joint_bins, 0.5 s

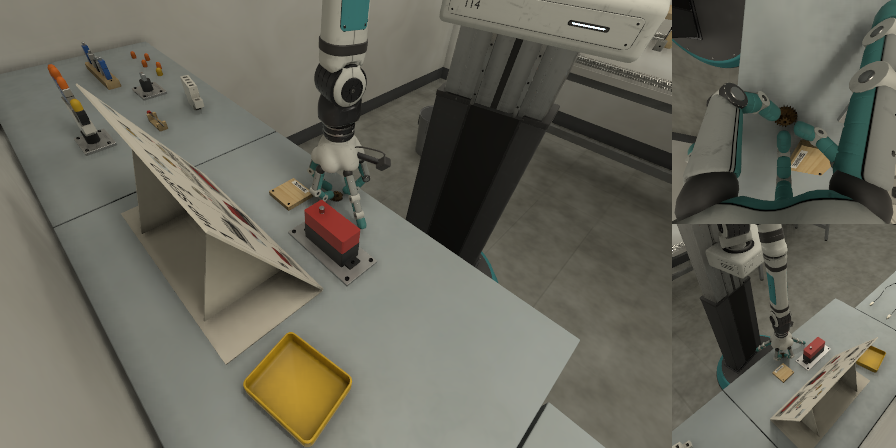R joints 27 56 121 -3 3 23, 393 -167 832, -1 0 -100, 68 -73 0, 25, tips 0 -20 133, 112 -36 130, 12 16 133, -12 16 132, -113 -36 129. Torso joints 853. Base. Camera 862 157 1334, -57 -39 -73, -59 81 3

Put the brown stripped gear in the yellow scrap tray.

128 131 126 127 127 129 41 128 128 128 128 128 128 128 128 128 128 128 128 128 128 128 128 128 128 128
